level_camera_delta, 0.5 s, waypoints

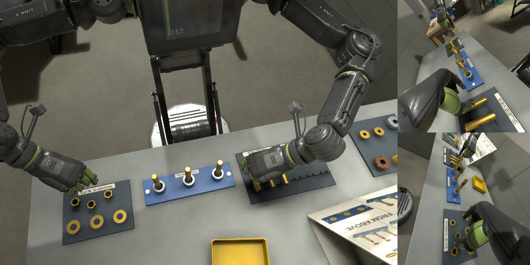R -303 664 213, 0 100 0, 96 0 -29, 34, tips 15 13 124, 15 80 126, 6 43 74, -10 40 66, -21 39 60. L 164 684 255, -3 99 14, 97 -1 23, 19, tips 15 -23 125, 15 -71 125, 6 -43 74, -10 -40 66, -22 -39 60. Base. Camera 786, 1 88 47, 100 -1 0

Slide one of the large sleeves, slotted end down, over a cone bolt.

R500500500500500500499t500500500i500501499m500500500r500500500l500500500 L515530495523501506499t500500500i500500500m500500500r500500500l500500500
